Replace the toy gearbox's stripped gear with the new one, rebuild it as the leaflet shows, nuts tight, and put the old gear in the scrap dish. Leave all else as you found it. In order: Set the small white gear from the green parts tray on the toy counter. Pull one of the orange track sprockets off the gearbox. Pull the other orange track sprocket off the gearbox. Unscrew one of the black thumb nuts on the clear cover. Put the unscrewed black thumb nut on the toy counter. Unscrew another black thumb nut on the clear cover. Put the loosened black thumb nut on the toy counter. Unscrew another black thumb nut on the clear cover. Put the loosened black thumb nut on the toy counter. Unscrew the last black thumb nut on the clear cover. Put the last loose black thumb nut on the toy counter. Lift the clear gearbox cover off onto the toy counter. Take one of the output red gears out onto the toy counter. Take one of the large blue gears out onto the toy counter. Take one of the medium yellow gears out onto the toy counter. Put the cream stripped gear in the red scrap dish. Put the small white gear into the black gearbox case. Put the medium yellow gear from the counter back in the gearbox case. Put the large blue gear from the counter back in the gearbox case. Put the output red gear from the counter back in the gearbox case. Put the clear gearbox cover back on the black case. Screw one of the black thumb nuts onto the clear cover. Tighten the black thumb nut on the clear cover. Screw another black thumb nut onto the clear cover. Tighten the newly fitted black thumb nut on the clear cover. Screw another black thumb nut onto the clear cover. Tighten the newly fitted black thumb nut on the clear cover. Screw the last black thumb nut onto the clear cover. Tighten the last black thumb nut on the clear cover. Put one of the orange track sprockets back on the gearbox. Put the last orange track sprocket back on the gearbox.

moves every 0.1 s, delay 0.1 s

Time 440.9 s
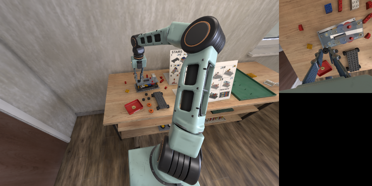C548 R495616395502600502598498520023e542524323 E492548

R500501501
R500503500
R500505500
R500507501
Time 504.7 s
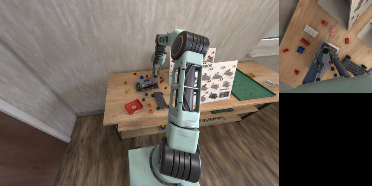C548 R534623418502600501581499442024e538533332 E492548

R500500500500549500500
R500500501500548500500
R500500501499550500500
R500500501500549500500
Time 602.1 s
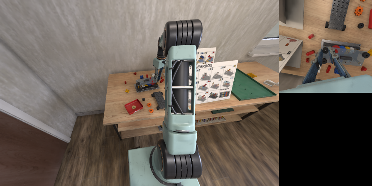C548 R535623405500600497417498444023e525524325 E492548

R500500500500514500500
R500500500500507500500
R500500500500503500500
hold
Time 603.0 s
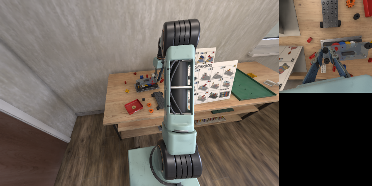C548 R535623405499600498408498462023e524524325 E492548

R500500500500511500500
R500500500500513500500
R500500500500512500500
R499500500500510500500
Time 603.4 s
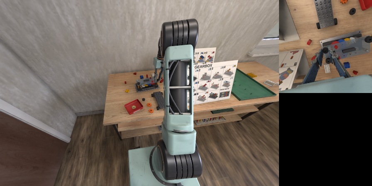C548 R535623405498600498403498477023e523524325 E492548

R499500500500507500500
R499500500500504500500
hold
hold
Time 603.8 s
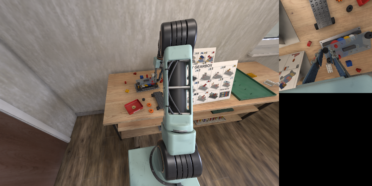C548 R535623405498600498401498484023e522524325 E492548

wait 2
R499500500500503500500
R499500500500506500500
R499500500500509500500
R499500500500511500500
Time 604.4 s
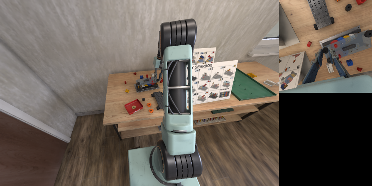C548 R535623405498600498401498488023e522524325 E492548

R499500500500512500500
R499500500500513500500
R499500500500510500500
R499500500500507500500
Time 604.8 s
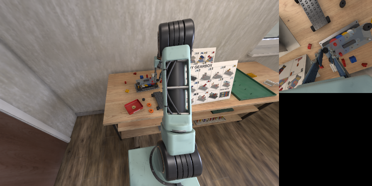C548 R535623405498600499400498505023e521524325 E492548

hold
hold
R499500500500502501500
hold
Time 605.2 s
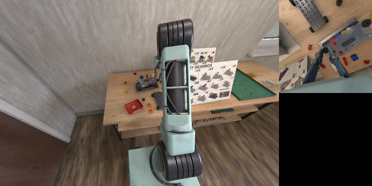C548 R535623405499600499401499510023e520524325 E492548

hold
R499500500500503500500
R499500500500505500500
R499500500500509501500
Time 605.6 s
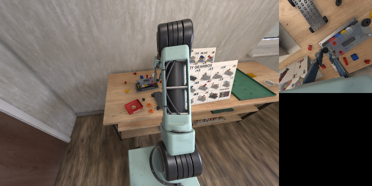C548 R535623405498600499401499512023e520524325 E492548

R499500500500512501500
R499500500500512500500
R499500500500512500500
R499500500500510500500
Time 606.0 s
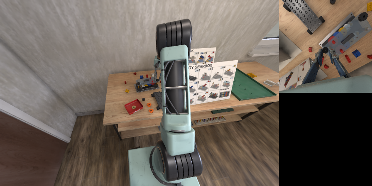C548 R535623405498600499403498526024e520524325 E492548

R499499500500508500500
hold
hold
hold
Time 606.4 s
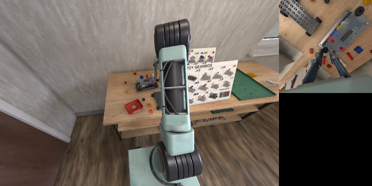C548 R534623405498600499407499536024e519525325 E492548

hold
hold
R499500499500503501500
R499500499500505501500
R499500500500508501500
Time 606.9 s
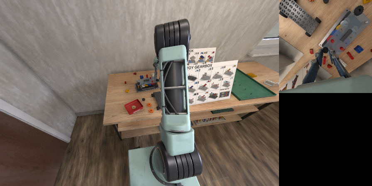C548 R534623405498600500408498539024e519524325 E492548

R499500500500511500500
R498500500500512500500
R498500500500512500500
R499500500500510501500
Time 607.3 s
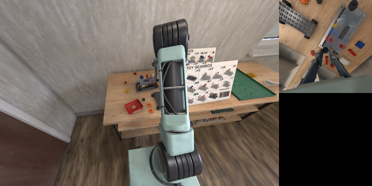C548 R534623405498600500415498552024e518525325 E492548

R499500500500507501500
R499500500500504500500
hold
hold
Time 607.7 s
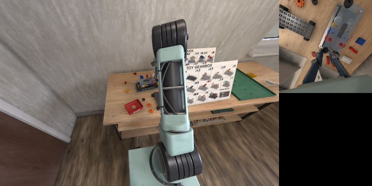C548 R534623405498600500419498559023e517525325 E492548

hold
hold
R499499500
R499498500
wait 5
R499497500500500500514
R499497500500500500510
R499498500
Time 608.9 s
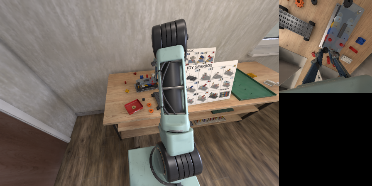C548 R534623405498600500420498560025e517525325 E492548

hold
hold
hold
hold
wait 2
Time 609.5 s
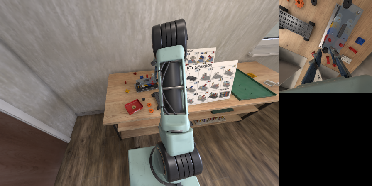C548 R534623405498600500420498560033e517525325 E492548

hold
R500498500500498500500
R500495500500496500500
R500491500500494500500
R500490499500491500500
R500491499500487500500
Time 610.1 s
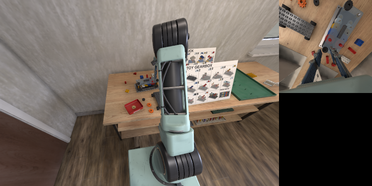C548 R534621405498600500416498555033e518524324 E492548

R499494500499484500500
R498497500499482500500
R498499499500482500500
R497498498500482501500
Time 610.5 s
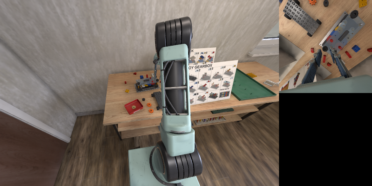C548 R534618405498600499406499534033e519523324 E492548

R497499498500481500500
R495500498500481500500
R494500496500482500500
R494499495500482500500
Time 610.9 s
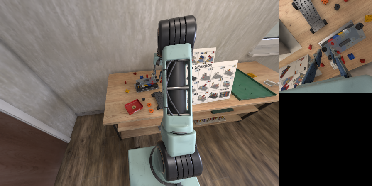C548 R533617404498600498400498506033e521522323 E492548

R494499495500482500500
R493500495500482500500
R493500495500481500500
R492500495500482500500
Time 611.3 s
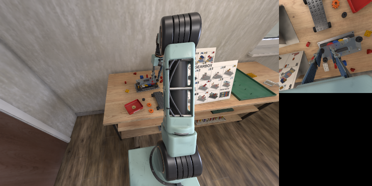C548 R530617401499600498403498477033e521520320 E492548

R492500494500482500500
R490499493500482500500
R490499493500482500500
R490499493500481500500
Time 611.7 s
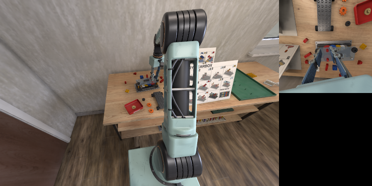C548 R527617399499600498413499451033e522518318 E492548

R491500492499482500500
R490500492499482500500e497496495
R489500491500482500500
R488500490500482500500
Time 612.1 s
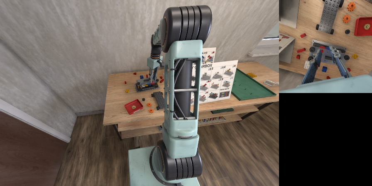C548 R522617395500600497431498428033e521516315 E492548

R489501491500482500500
R489501491500482500500
R489500490500481500500
R489500490500481500500
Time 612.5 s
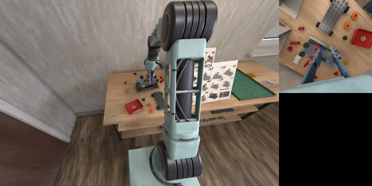C548 R518618391501600498453499411033e521514312 E492548

R488500490499482501500
R488501487499482500500
R488503482500482500500
R488506477500482500500
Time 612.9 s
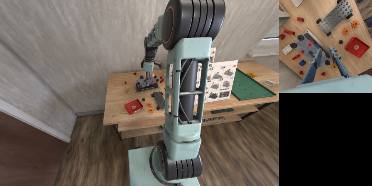C548 R513618387502600498481498402033e521512309 E492548

R489509473500481500500
R490515470500481500500
R492519469499483500500
R494524474499486500500
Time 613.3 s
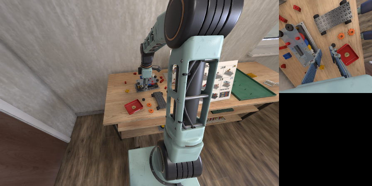C548 R508622375502600499510499400033e521508302 E492548

R495528480500490501500
R497527489500495501500
R499523496
R499517500
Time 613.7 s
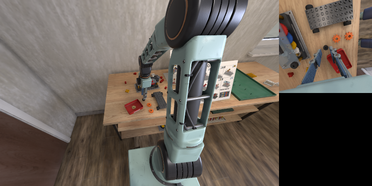C548 R506633367502600499525499403033e521508302 E492548

R500510500500500500500
R500506500
R500504500
R500504500
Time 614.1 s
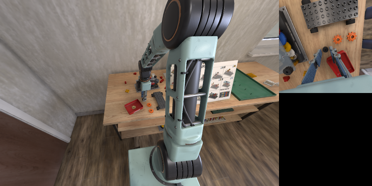C548 R506639366502600499526498403033e521510306 E492548

R500505500
R500505500
R500503500
R500502500
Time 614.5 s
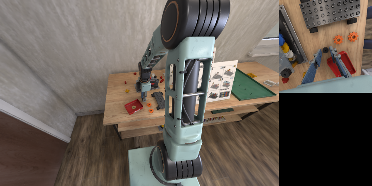C548 R506641367502600499525498403033e520511307 E492548

hold
hold
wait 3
R501500500
hold
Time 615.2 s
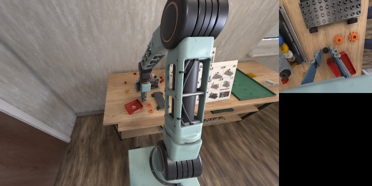C548 R506642367502600499525498403033e520511307 E492548

hold
hold
R500500500500500500477
hold
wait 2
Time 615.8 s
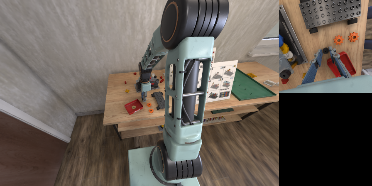C548 R506642367502600499525498403024e521511307 E492548

hold
hold
hold
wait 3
R500496500
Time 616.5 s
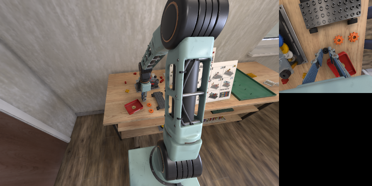C548 R506642367502600499525498403023e521511307 E492548

R500492500
R500485500
R500479501500499500500
R500473502500496500500
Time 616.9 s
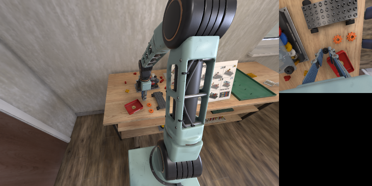C548 R506637367502600499526499403023e521509305 E492548

R499470504500492500500
R498473507499488499500
R497480509499484499500
R497485510500483500500
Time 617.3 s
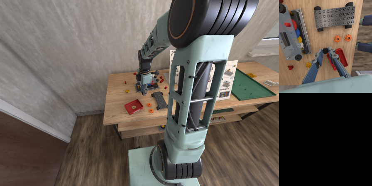C548 R505624369503600499540498408023e522507299 E492548

R496487510500483501500
R495490510500482500500
R496492511500482500500
R497494511500483500500
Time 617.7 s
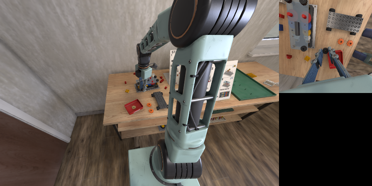C548 R503619374503600499563498422023e523507300 E492548

R497495512500483500500
R495497513500483500500
R495498514501483500500
R494498515501483500500
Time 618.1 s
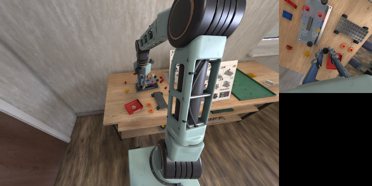C548 R502617380503600500581498442023e524509304 E492548

R493499516500482500500
R494499518500482500500
R494499519500483500500
R493499519501483501500
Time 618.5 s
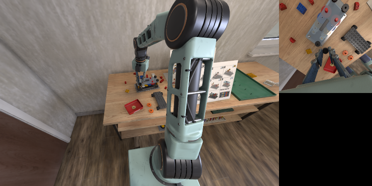C548 R499616387503600501594498466023e524512310 E492548

R493500520501483500500
R493500521500483500500e496512517
R492500522500483500500
R492499522501483500500
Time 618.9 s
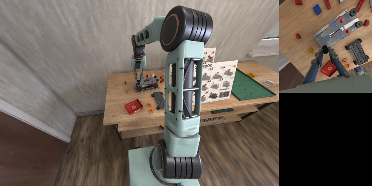C548 R496616397502600501600498492023e524517317 E492548

R493499521501484500500
R495500518500487500500
R495501515500490501500
R497500511501493500500
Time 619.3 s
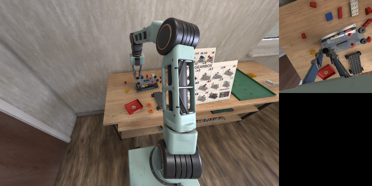C548 R492616406502600502599498514023e523524325 E492548

R499500506501496500500
R499501503
R500503501
R500505500
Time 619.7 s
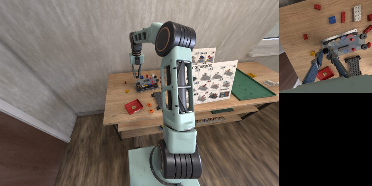C548 R492617408501600502598498519023e523526327 E492548

R499507500
R500508500
R500507500
R501505500
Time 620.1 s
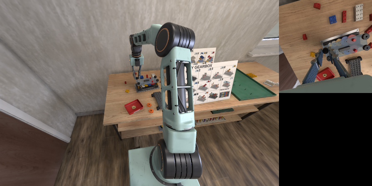C548 R492620408501600502598498519023e523527328 E492548

R501504500
hold
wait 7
R500501501
hold
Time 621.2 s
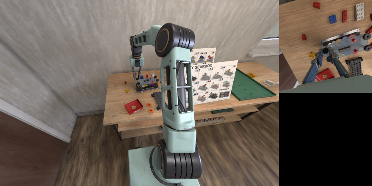C548 R492621408501600502598498519023e523527328 E492548

hold
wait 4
R500501499
hold
R500502500
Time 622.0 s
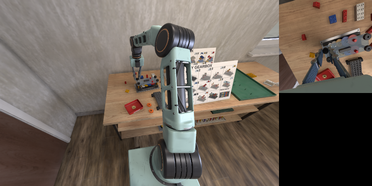C548 R492622408501600502598498519023e523527328 E492548

R500503500
R500503500
R500502500
R500502500
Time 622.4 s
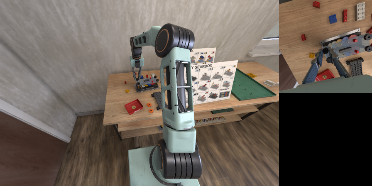C548 R492622408501600502598498519023e523528329 E492548

hold
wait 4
R500501500500504500500
R500501500500511500500
R500501500500520500500
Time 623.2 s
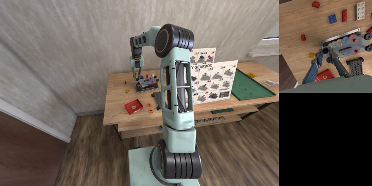C548 R492623408501600502599498517023e522528329 E492548

R500501500500528500500
R500501500500537500500
R500501500499544500500
R500501500500547500500
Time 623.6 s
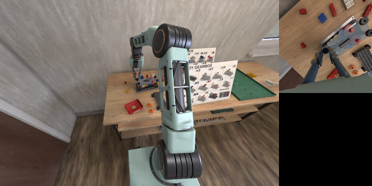C548 R492623408502600502597498475023e520527328 E492548

R500501500500548500500
R500501500500549500500
R500501500500548500500
R500501500500549500500
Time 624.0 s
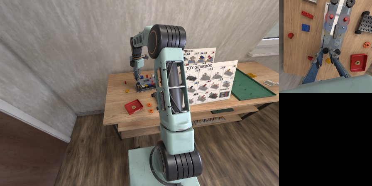C548 R493623407502600500555499417023e515527327 E492548

R500501500500548500500
R500501500500548500500
R499501500500549500500
R500501500499549500500
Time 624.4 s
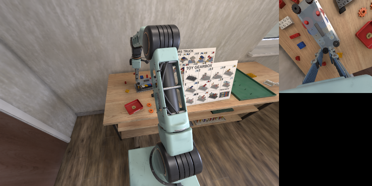C548 R492623406501600498485499401023e511526326 E492548

R500501500499548500500e486502498
R500501500500548500500
R499501500500549500500
R499501500500549500500
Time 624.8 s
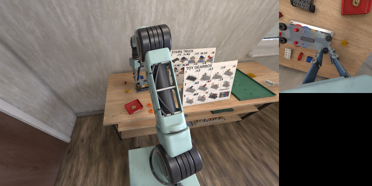C548 R492623406499600498422498438023e505527325 E492548

R499501500500548500500
R500501500500548500500
R500501499500548500500
R500501499500548500500
